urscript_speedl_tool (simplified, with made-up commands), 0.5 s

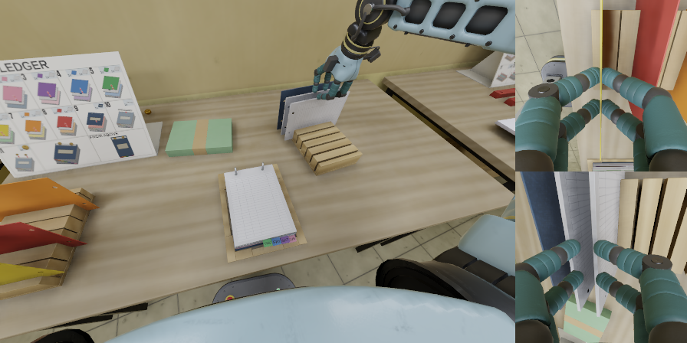R 202 277 492, -10 95 30, 31 31 -90, 12, tips 18 -27 131, 19 1 127, -19 2 127, -19 -27 131. L -501 268 20, 0 100 0, -22 0 98, 0, tips 18 5 130, 19 -6 130, -19 -6 130, -19 5 130. Base. Camera 447, 0 80 59, 100 0 0

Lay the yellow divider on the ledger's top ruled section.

right: speedl(in_tool([0.000, 0.000, 0.000, 0.00, 0.00, 0.00]), a=5)
right: rq_move(228)
right: set_thumb([0.000, 0.000, 0.000])
right: set_index([0.000, 0.000, 0.000])
right: set_middle([0.000, 0.000, 0.000])
right: set_ring([0.000, 0.000, 0.000])
left: speedl(in_tool([-0.148, -0.002, -0.110, 0.00, 0.00, 0.00]), a=5)
left: rq_move(255)
left: set_thumb([0.000, 0.000, 0.000])
left: set_index([0.000, 0.000, 0.000])
left: set_middle([0.000, 0.000, 0.000])
left: set_ring([0.000, 0.000, 0.000])
set_base([0.000, 0.000, 0.000])
